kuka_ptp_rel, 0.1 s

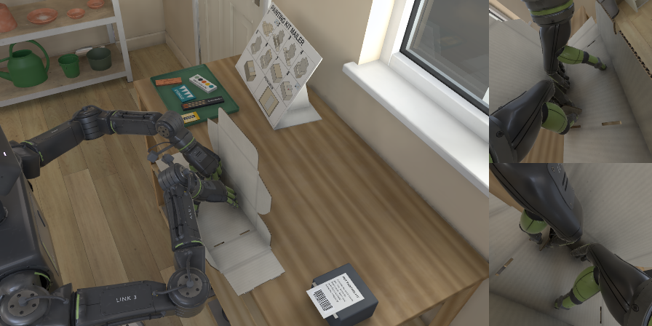R joints 81 16 -77 95 46 -91 72, 533 9 815, 2 0 -100, 100 3 2, 96, tips 15 -9 123, 21 106 124, 5 108 125, -12 107 122, -28 104 102. L joints 74 37 -64 92 80 -63 -21, 559 92 824, 23 0 -97, -38 92 -9, 0, tips 16 -35 122, 21 -47 124, 5 -45 124, -12 -46 121, -25 -47 109. Torso joints 234. Base. Camera 215 -768 1843, 34 62 -71, 89 -46 2

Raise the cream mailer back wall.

R: PTP_REL {A1 -0.01, A2 -0.01, A3 0.01, A4 -0.07, A5 0.00, A6 0.03, A7 -0.04}
L: PTP_REL {A1 0.00, A2 -0.03, A3 0.00, A4 -0.08, A5 0.02, A6 0.00, A7 -0.05}
L: SET_thumb({thumb_x -4.1, thumb_y 1.3, thumb_z 1.4})
L: SET_index({index_x 0.8, index_y -1.4, index_z 1.1})
L: SET_middle({middle_x 0.5, middle_y -1.6, middle_z 0.0})
